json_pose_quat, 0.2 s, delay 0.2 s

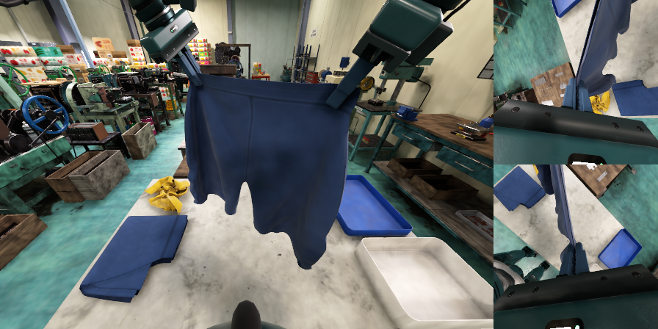R 399 -147 591, 43 22 -87, 79 -55 26, 3. L 589 123 596, 35 -37 -86, -71 50 -50, 3. Base. Head 0 34. Camera 118 0 649, 83 0 -56, 0 -100 0
{"right": {"position": [0.399, -0.147, 0.591], "rotation": [0.012, 0.845, 0.473, 0.251], "gripper": 0.003}, "left": {"position": [0.589, 0.123, 0.596], "rotation": [0.077, -0.434, 0.861, -0.251], "gripper": 0.003}, "base": [0.000, 0.000, 0.000], "head": [-0.002, 0.592]}

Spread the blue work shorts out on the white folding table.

{"right": {"position": [0.397, -0.148, 0.592], "rotation": [0.013, 0.846, 0.472, 0.248], "gripper": 0.000}, "left": {"position": [0.591, 0.126, 0.595], "rotation": [0.081, -0.437, 0.860, -0.250], "gripper": 0.000}, "head": [0.000, 0.591]}
